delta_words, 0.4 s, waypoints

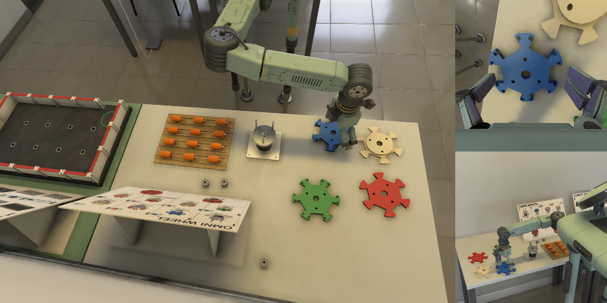R 265 818 490, 0 100 0, 21 0 -98, 120. Base. Camera 838, -10 88 47, 99 12 0

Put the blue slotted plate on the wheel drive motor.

R left 1 down 17 near 2 tipaway 0
